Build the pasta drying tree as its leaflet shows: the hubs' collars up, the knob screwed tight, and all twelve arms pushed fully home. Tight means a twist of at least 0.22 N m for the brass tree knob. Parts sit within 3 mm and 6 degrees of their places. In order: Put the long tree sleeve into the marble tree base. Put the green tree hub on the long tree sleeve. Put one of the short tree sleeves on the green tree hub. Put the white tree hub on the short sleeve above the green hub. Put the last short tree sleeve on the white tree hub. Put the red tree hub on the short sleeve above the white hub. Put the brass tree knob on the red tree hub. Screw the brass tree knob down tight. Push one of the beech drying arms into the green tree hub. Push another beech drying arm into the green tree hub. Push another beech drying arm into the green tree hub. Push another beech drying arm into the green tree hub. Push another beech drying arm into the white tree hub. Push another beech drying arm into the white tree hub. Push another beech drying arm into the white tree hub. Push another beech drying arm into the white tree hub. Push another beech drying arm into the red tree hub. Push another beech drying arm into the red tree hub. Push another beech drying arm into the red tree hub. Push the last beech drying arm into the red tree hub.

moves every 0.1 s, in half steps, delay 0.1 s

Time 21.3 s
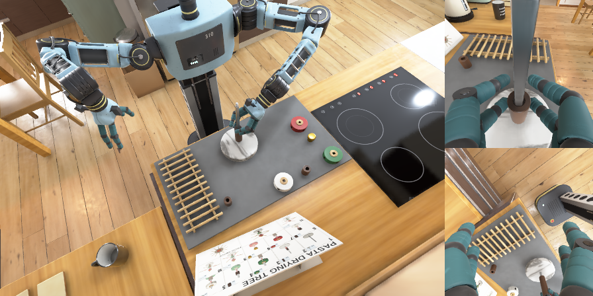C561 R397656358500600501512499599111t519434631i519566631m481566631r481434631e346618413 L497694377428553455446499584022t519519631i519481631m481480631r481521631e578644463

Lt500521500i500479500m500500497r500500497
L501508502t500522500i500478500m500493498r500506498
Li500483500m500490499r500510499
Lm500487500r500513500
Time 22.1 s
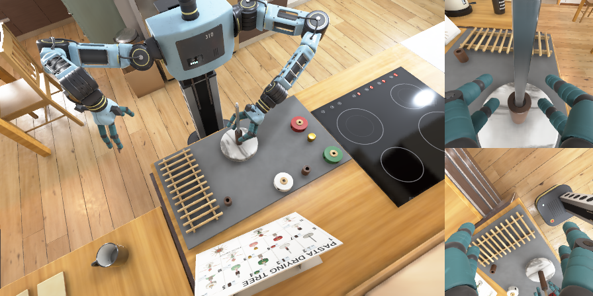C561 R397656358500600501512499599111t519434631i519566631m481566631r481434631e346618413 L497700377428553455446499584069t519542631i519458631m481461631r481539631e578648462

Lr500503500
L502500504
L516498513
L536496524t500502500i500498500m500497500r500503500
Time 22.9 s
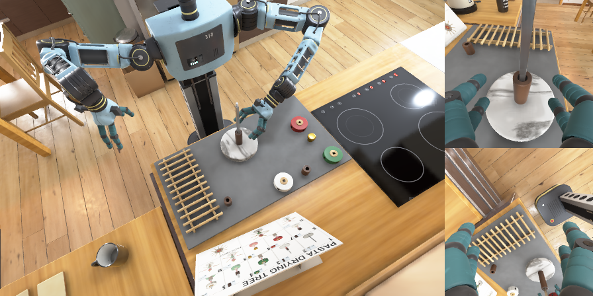C561 R397656358500600501512499599111t519434631i519566631m481566631r481434631e346618413 L511699383430553452443499582092t519554631i519447632m481447631r481553631e581649476

L628500494499468498500e504494561
L624506465498460496500e502490530
L626512444498454496500
L631514436501450497500
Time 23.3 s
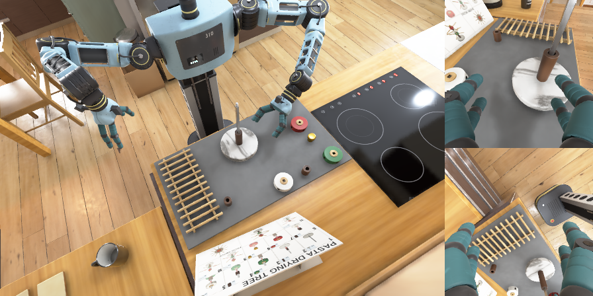C561 R397656358500600501512499599111t519434631i519566631m481566631r481434631e346617413 L530700381440554441430500571094t519555631i519445631m481445631r481555631e581648484

L639516439501448497500
L644520445504450498500
L648520455504452500500
L650518460503454501500
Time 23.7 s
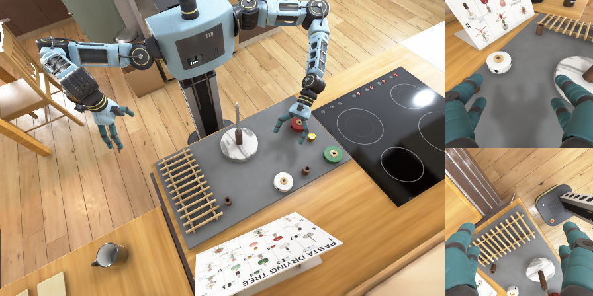C561 R397656358500600501512499599111t519434631i519566631m481566631r481434631e346617413 L552703370458555428413500550094t519555631i519445631m481445631r481555631e581648483

L651512462498454501500
L652508464496454500500e498506479
L642506466493458499500e497508473
L626502470491462499500
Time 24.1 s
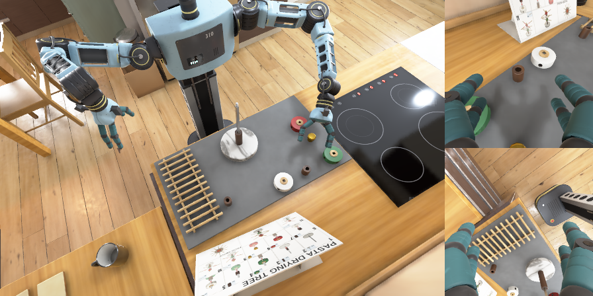C561 R397656358500600501512499599111t519434631i519566631m481566631r481434631e346617413 L580705363478554419403499525094t519555631i519445631m481445631r481555631e581650479

L601506477493468499500
L577510482493474499500
L555516487495480498500
L539524490495486498500
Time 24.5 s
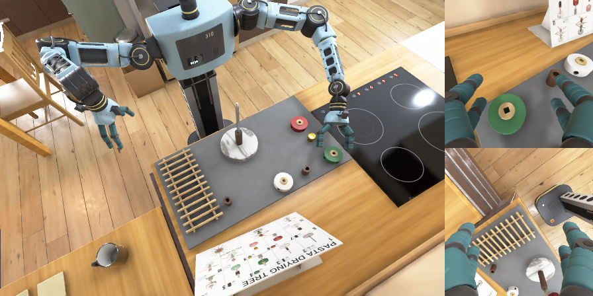C561 R397656358500600501512499599111t519434631i519566631m481566631r481434631e346617413 L594706360490551415401499511094t519555631i519445631m481445631r481555631e581651477

L526522494497490499500
hold
L504506500
hold
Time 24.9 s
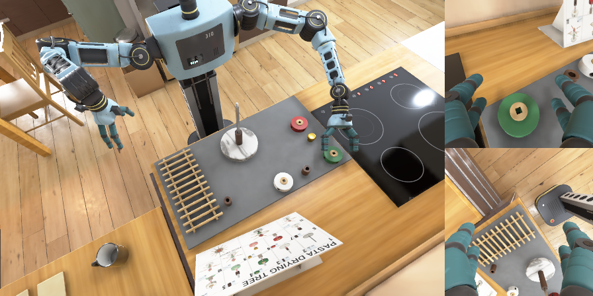C561 R397656358500600501512499599111t519434631i519566631m481566631r481434631e346617413 L598709358495550414400500506094t519555631i519445631m481445631r481555631e580654475

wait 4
L498498501
hold
hold
L498498501
hold
hold
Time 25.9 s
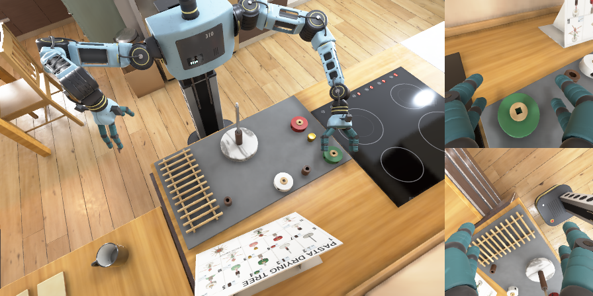C561 R397656358500600501512499599111t519434631i519566631m481566631r481434631e346617413 L598709358495550414400500505094t519555631i519445631m481445631r481555631e580655474

L499516503
L499534503
L499552503
L499558503
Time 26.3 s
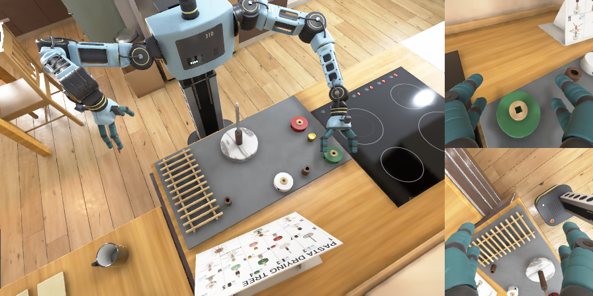C561 R397656358500600501512499599111t519434631i519566631m481566631r481434631e346617413 L598713358495550414400500505094t519555631i519445631m481445631r481555631e579656474

L499554503
L499546503t500494500i500505500m500505500r500494500
L499530503t500488500i500511500m500512500r500488500
Lt500488500i500511500r500488500
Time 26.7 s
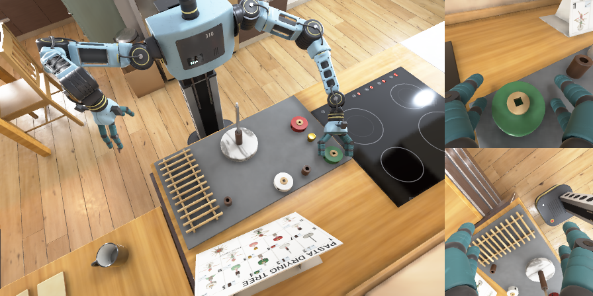C561 R397656358500600501512499599111t519434631i519566631m481566631r481434631e346617413 L598722358495550414400500506085t519550631i519449631m481449631r481551631e577664472

L501506502t500495500i500510500m500510500r500495500
Lt500496500i500504500m500504500r500495500
Li500504500m500499500r500499500
Lt500493500i500507500m500509500r500490500
Lt500487499i500520498m500521498r500478498
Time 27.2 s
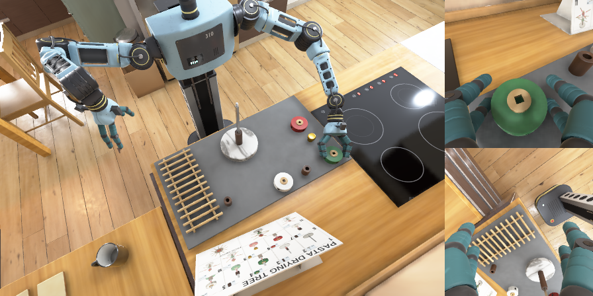C561 R397656358500600501512499599111t519434631i519566631m481566631r481434631e346617413 L598723358495550414400500505070t519542631i519457631m481456631r481545631e577664472

Lt500481497i500528495m500531495r500469495
L497486503500502500500t500504500i500496500m500502500r500497500
L493462505500504500500m500502500
L479434511498512501500
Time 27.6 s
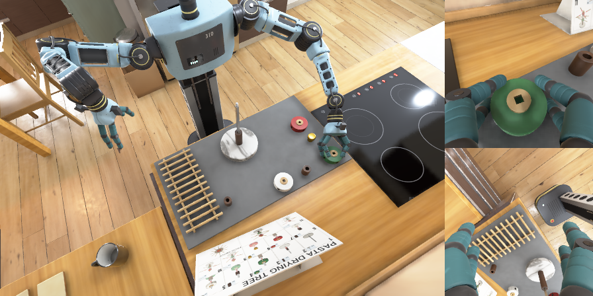C561 R397656358500600501512499599111t519434631i519566631m481566631r481434631e346617413 L598723358495550414400500506035t519528630i519477629m481457631r481543631e577664472

L456408519494522502500m500504500r500496500
L432396529491534504500m500505500
L411394536490546507500r500495500
L395398540490554507500m500506500
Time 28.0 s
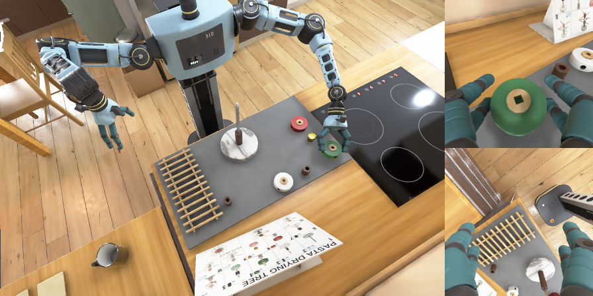C561 R397656358500600501512499599111t519434631i519566631m481566631r481434631e346617413 L592710360486548413401499515065t519541631i519460631m481456631r481544631e579658477

L387402537492558508500m500507500r500494500
L382402535494558507500
L382402528497556503500m500507500r500493500
L380402525499552503500m500508500
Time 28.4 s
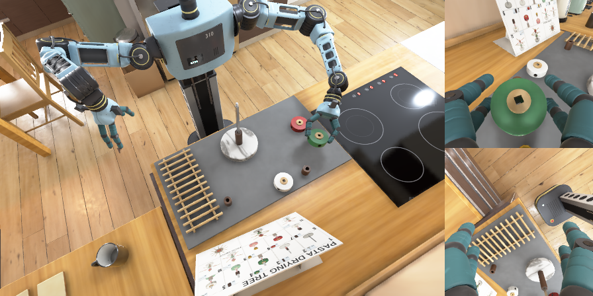C561 R397656358500600501512499599111t519434631i519566631m481566631r481434631e346617413 L574694366460544419410497543066t519541631i519459631m481456631r481544631e581654484

L380400520500550500500r500492500
L379398517504548498500m500509500
L380398514505546496500m500509499r500491500
L381396511505544496500
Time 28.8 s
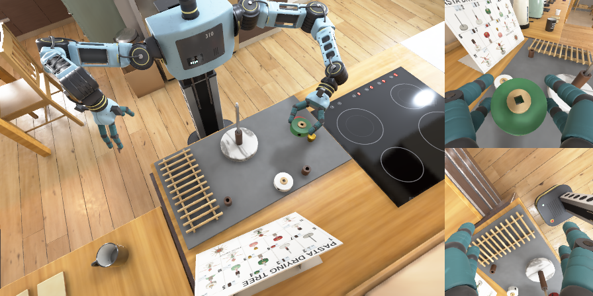C561 R397656358500600501512499599111t519434631i519566631m481566631r481434631e346617413 L555679370440544433425497566066t519541631i519459631m481457631r481543631e581650483

L380396509504544494500m500510499r500490500e496466439
L378396510504544494500e492464436
L378400510503542492500m500510500r500489500e488460427
L377404513501542493500e482462421
